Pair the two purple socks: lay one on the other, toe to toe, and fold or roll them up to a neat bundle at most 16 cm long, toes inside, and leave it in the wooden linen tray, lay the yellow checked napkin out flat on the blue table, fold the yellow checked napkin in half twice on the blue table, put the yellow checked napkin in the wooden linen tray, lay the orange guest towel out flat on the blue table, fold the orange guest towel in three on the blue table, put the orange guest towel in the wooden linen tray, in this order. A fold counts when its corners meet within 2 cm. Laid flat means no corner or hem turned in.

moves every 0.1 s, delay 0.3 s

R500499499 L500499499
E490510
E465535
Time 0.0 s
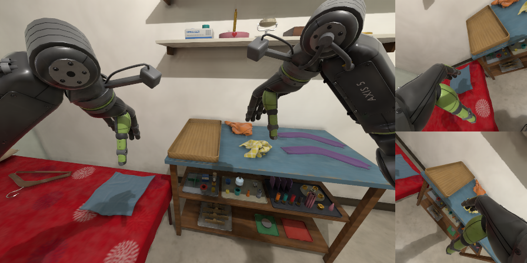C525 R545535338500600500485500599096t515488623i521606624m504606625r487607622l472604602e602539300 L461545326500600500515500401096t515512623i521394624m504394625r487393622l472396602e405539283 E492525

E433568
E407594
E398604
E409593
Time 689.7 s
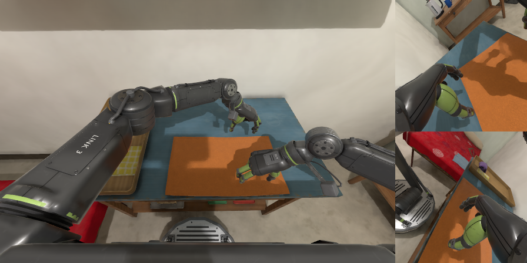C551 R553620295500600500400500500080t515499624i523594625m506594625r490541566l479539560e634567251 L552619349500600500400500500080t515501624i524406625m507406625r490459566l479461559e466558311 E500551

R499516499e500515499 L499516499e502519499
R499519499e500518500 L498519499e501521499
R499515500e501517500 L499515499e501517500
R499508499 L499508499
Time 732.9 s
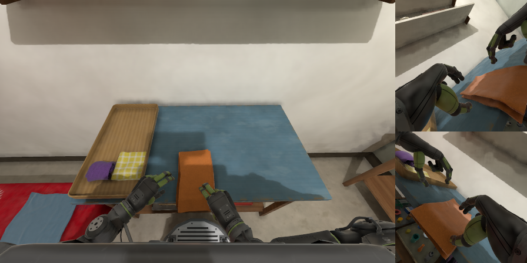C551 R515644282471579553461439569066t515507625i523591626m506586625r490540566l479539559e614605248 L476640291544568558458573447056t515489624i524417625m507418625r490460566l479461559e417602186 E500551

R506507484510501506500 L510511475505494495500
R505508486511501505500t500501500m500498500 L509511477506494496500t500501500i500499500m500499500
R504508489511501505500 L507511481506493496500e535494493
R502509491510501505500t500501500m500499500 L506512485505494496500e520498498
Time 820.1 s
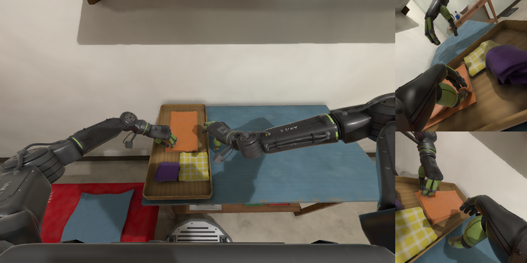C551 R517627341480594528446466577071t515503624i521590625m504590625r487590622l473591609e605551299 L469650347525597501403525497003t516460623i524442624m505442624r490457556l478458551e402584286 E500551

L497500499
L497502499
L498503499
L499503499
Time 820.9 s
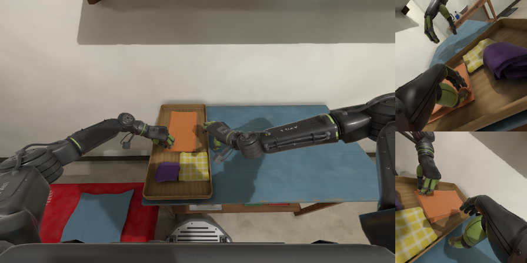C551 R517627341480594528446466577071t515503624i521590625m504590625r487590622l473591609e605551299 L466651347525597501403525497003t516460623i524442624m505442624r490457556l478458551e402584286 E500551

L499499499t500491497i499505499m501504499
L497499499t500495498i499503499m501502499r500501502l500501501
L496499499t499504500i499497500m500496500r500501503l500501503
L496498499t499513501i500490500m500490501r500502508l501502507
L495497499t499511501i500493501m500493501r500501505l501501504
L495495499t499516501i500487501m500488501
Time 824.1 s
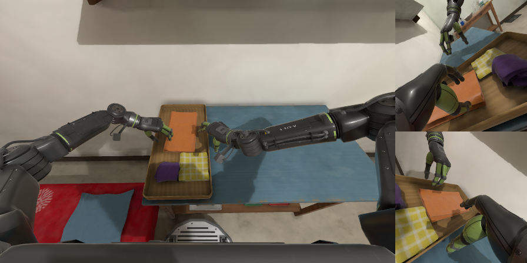C551 R515629342479595524437468570091t515494625i523599626m506602626r490540565l479539559e604550300 L463637349530595501405530497051t515486624i524420625m506420625r490460566l479461560e397579285 E500551

R485511505499485499500t500510500m500488500 L491492499500500502500i500498500
R485511505499485499500t500508500i500495499m500495500 L491492499500500502500
R485511505498485498500t500510500i500490500m500495500 L492491499500500502500t500501500m500499500
R486511505498484498500t500508500i500496500m500495500 L493491499500500502500
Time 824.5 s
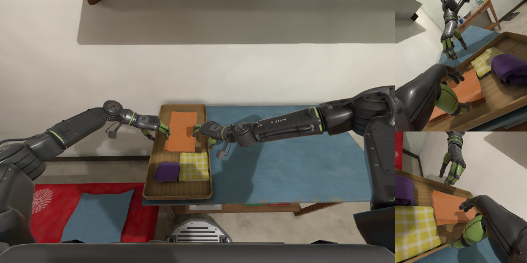C551 R508635344476596516420471552073t515502625i523591626m506590625r490540566l479539559e598551304 L459634349527596501404527497055t515488624i524418625m506418625r490460566l479461560e396577284 E500551

R488511504499484498500t500509500i500490500m500488500 L493492499500500502500t500502500i500499500m500498500
R490511502499485499500t500508500i500496500m500495500 L493493499500500502500
R492511501499487499500t500502500i500496500m500495500 L494493499500500502500t500502500i500498500
R495511500500490499500t500502500i500496500m500496500 L496494499500500502500m500499500
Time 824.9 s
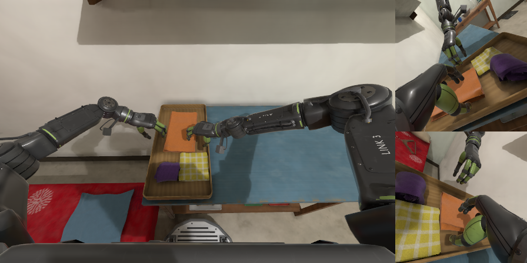C551 R502640346477597508409475532053t515513625i523581626m506581626r490540566l479539559e589553308 L455631349524597501403524497057t515489624i524417625m506417625r490460566l479461560e394574283 E500551

R496511499500492499500t500503500i500495500m500495500 L497496499500500502500
R496512499500493498500t500500499i500499500m500499500 L499497499
R497511500500493498500t500506499i500497499m500497499
R497510499500493499500t499503500i500498500m500498500
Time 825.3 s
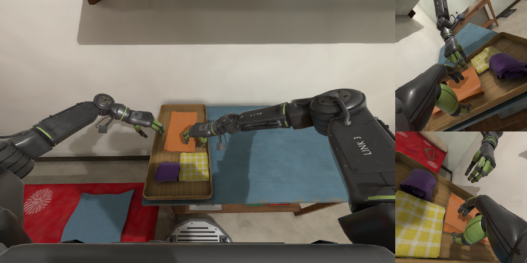C551 R499645346477597504405477519045t515516625i523577626m506576625r490540566l479539559e584558309 L453630349522598501402522497060t515491624i524416625m506416625r490460566l479461560e393573283 E500551

R498509499500493499500t500505500i500496500m500497500
R499508499500492499500t500501500
R500505499500494499500t500507499i500497499m500496499r500500499
R500501499t499500500i501500500m501500500r500500501
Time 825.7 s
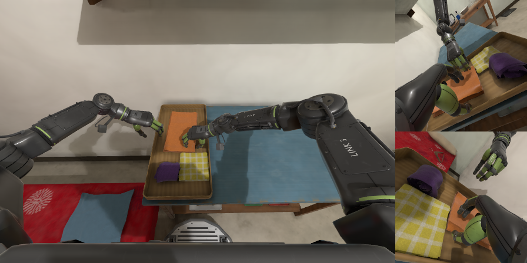C551 R497650346479598502403479509039t515520624i523574626m506574625r490540566l479539559e579562310 L453630349522598501402522497060t515491624i524416625m506416625r490460566l479461560e393573283 E500551

Rt500499500
Rr500500501
hold
hold
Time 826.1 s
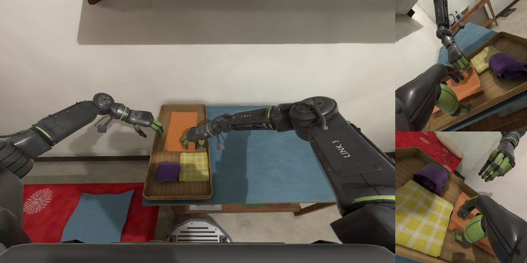C551 R497652346480598500402480503036t515522624i524573625m507573625r490540566l479539559e576563310 L453630349522598501402522497060t515491624i524416625m506416625r490460566l479461560e393573283 E500551

R501500500
R500502500
R500502499
R500502499
R501502500
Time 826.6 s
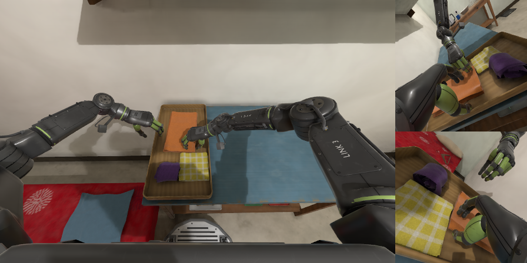C551 R497652346480598500402480504037t515521624i524573625m507573625r490540566l479539559e576564310 L453630349522598501402522497060t515491624i524416625m506416625r490460566l479461560e393573283 E500551

Rt500503500i499498500m499499500r500500499
R502499499500500501500t500507499i499496499m499496499r500501498l500500499
R502499499500500502500t500503500i499498500m500499500r500501500l500499500
R503499499t500508499i500495499m500496499r500500499l500500499
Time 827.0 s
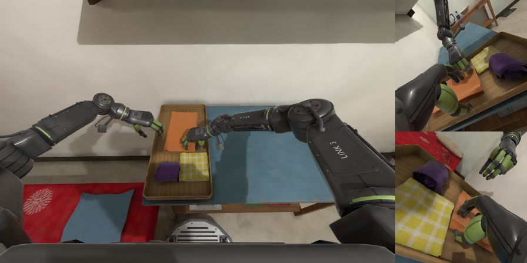C551 R497653347480598500402480504036t515522624i524572625m507573625r490540566l479539559e576565310 L453630349522598501402522497060t515491624i524416625m506416625r490460566l479461560e393573283 E500551

R503499499500500501500t501512497i500493499m500494498r500500497l500500497
Rm500493498l501500497
Rt500505499m500496500r500500497l501501497
Rt500498501i500499500m500499501r500500497l501501498
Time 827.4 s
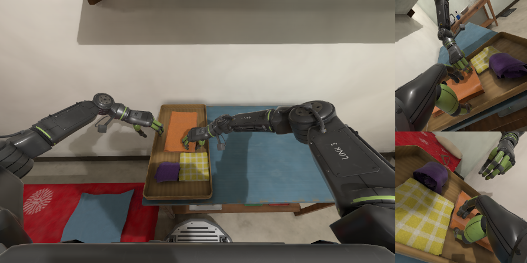C551 R498653347478598500403478504022t515531623i523567625m506569624r490540564l479539558e577566310 L453630349522598501402522497060t515491624i524416625m506416625r490460566l479461560e393573283 E500551

Rt499496502i500500501l500500498
Rt499496502r499501498l500500498
Rl500500499
Rm500500501r500501501l500500501
Rr500500502l500500502
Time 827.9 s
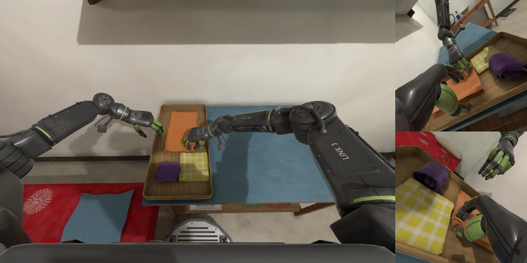C551 R498653347478598500403478504016t516533623i523564625m506565624r491540560l479540554e577566310 L453630349522598501402522497060t515491624i524416625m506416625r490460566l479461560e393573283 E500551

R502499499t500499500
R503498499t500496500i500503500m500503500r500500502l500500502
R505497499t500491500i500508500m500507500r500500502l501499503
R506496499t500490500i500509500m500508500r500501503
R505495498t500491500i500508500m500508500r500500502l500499503
R504493499r500500502
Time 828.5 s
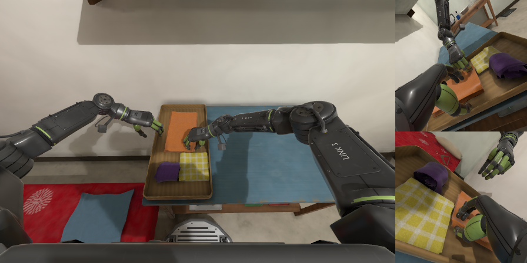C551 R498653347478598500403478504022t515529624i523566625m506566625r490541562l478540556e578566309 L453630349522598501402522497060t515491624i524416625m506416625r490460566l479461560e393573283 E500551

R504491499500501501500t500496500i500504500m500504500l500500501
R505490498500503501500r500499501
R506489496501505501500t500496500i500504500m500503500
R507487495501506502500
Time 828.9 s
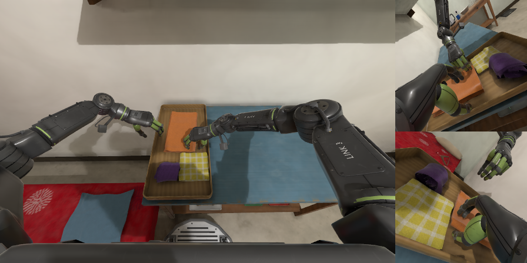C551 R500651347478598500403478504041t515519624i523575625m506575625r490541565l478539559e580564309 L453630349522598501402522497060t515491624i524416625m506416625r490460566l479461560e393573283 E500551

R508484495500506502500t500496500i500503500m500503500
R509483496500506501500i500502500
R509484496500506501500t500496500i500503500m500504500
R508485496500506502500
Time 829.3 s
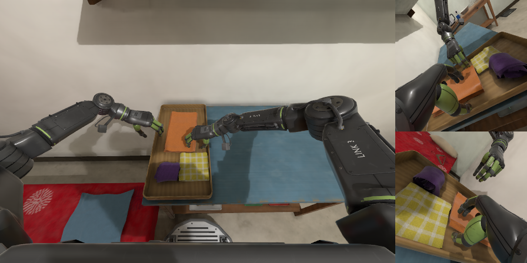C551 R502646345476597503404476511048t515515624i523579625m506579625r490540566l479539559e587559308 L453630349522598501402522497060t515491624i524416625m506416625r490460566l479461560e393573283 E500551

R508487496500506502500t500496500i500504500m500504500
R507489496500506501500
R505492497500505501500
hold
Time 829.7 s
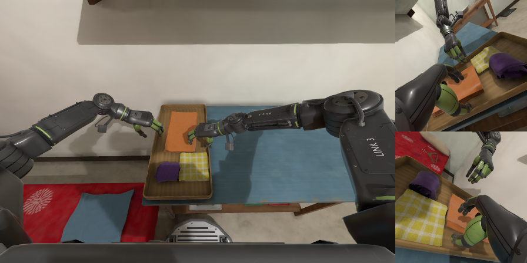C551 R506640344474596505406474520056t515511624i523582625m506583625r490540566l479539559e593555306 L453630349522598501402522497060t515491624i524416625m506416625r490460566l479461560e393573283 E500551

hold
R500499499
hold
hold
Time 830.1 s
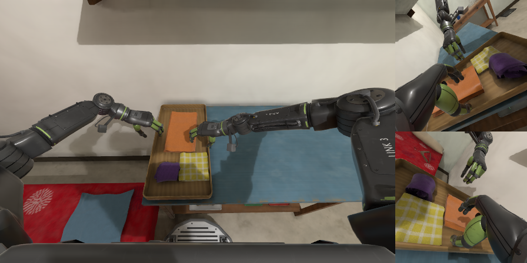C551 R507637344473596507407473525060t514509624i524584625m506584625r490540566l479539559e595553305 L453630349522598501402522497060t515491624i524416625m506416625r490460566l479461560e393573283 E500551

hold
R501498499e501502500 Le500501501
Re501503500 Le499503501
Re501502500 L501498498e499505501
Re500501500 Le499507500
Re500501500 Le499508501
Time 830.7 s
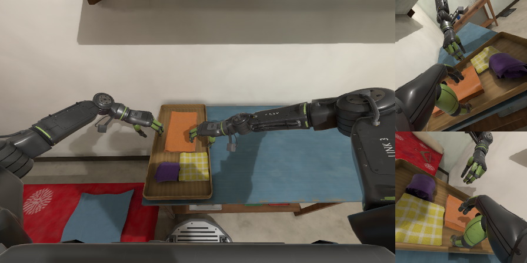C551 R507636343473596506407473525060t514509624i524584625m506584625r490540566l479539559e595552305 L453628349522598501402522497060t515491624i524416625m506416625r490460566l479461560e392571283 E500551

Re500502500 Le498509501
Re500502499 Le498510501
Re500502499 Le498512501
Re500502499 Le499512501
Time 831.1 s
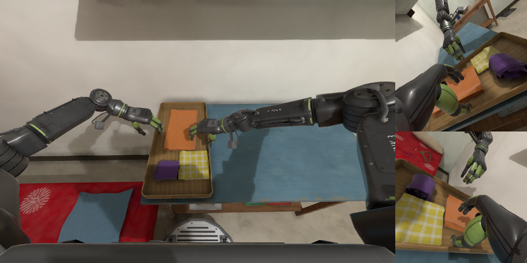C551 R507631344473596507407473525060t514509624i524584625m506584625r490540566l479539559e596548305 L453623349522598501402522497060t515491624i524416625m506416625r490460566l479461560e391570283 E500551

Re500503498 Le499512501
Re500503498 Le499512501
Re500503497 Le499513501
Re500503497 Le499513501
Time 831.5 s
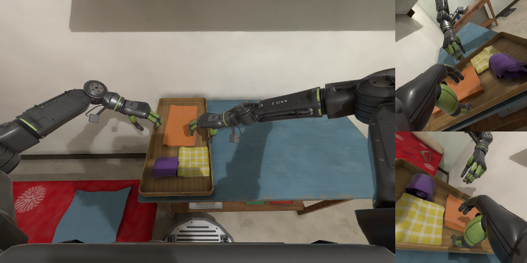C551 R507622344473596507407472525060t514509624i524584625m506585625r490540566l479539559e596540304 L453614349522598501402522497060t515491624i524416625m506416625r490460566l479461560e390566283 E500551

Re499504497 Le499513501
Re499504496 Le500513502
Re499504496 Le500514502
Re499504496 Le500513502
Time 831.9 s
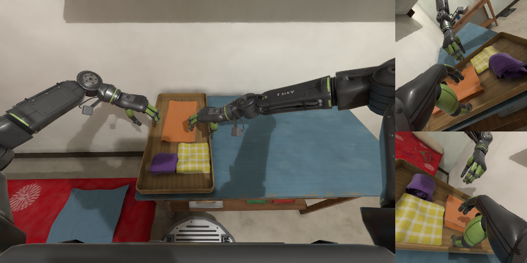C551 R507613344473596507407473525060t514509624i524584625m506585625r490540566l479539559e596532303 L453605349522598501402522497060t515491624i524416625m506416625r490460566l479461560e389562283 E500551

Re499504496 Le500512502
Re499505495 Le500512502
Re499506495 Le501513502
Re499506495 Le501513502
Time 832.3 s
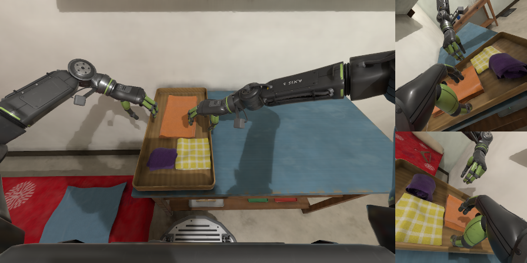C551 R507604344473596507407473525060t514509624i524584625m506585625r490540566l479539559e596525301 L453596349521598501402522497060t515491624i524416625m506416625r490460566l479461560e389559283 E500551

Re499505495 L501499500e501511502
Re499504496 Le501508502
Re499503498 Le501506501
Re499503499 Le500505501
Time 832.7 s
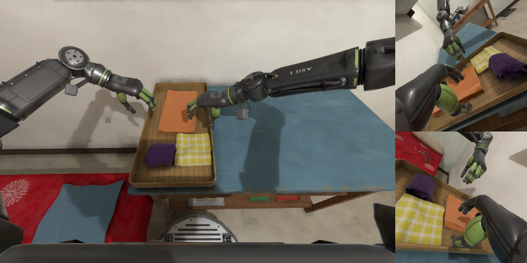C551 R507597344473596507407473525060t514509624i524584625m506585625r490540566l479539559e596520299 L453589349522598501402522497060t515491624i524416625m506416625r490460566l479461560e389557284 E500551

R501501499
hold
hold
hold
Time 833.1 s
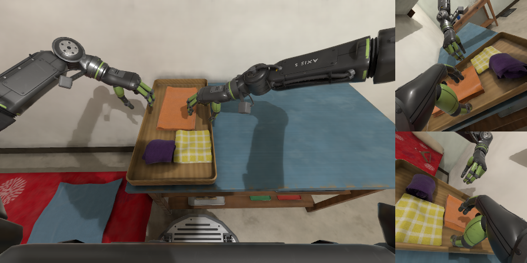C551 R507593344473596506407473525060t514509624i524584625m506585625r490540566l479539559e596517298 L453585349522598501402522497060t515491624i524416625m506416625r490460566l479461560e389555285 E500551

R502498502501505500500t501498500i500502500m500502500 L503502506503498500500t500497500i500501500m500501500
R505497504501510501500t501497500i500504500m500504500 L505503514505495501500t501493500i500503500m500503500r500500499l500499499
R506497504501512501500i500503500m500503500 L507503520505494501500t500496500i500502500m500502500r501500500
R508497505501512501500t500496500i500504500m500504500 L509503523506494501500t500491500i500505500m500505500r500500498l500500498
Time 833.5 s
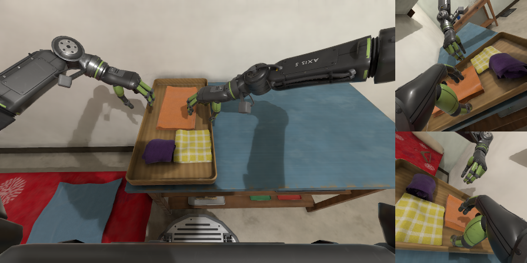C551 R507593344474596508408473528061t515509624i524585625m506585625r490540566l479539559e596516297 L453585351522598502402522496059t515490624i524416625m506416625r490460566l479461560e389555285 E500551

R508496506501511500500 L510504527506495501500t500498500i500502500m500501500r500500501l500500501
R508496507500512500500t500496500i500503500m500503500 L510504529506495501500t500493500i500504500m500504500r500500499l500500499
R508496508501512500500i500502500m500502500 L510505530506494501500t500503500i500501500m500502500r500500501l500500501
R509496508501512501500t500496500i500503500m500503500 L510505531506494500500t500501500m500500501
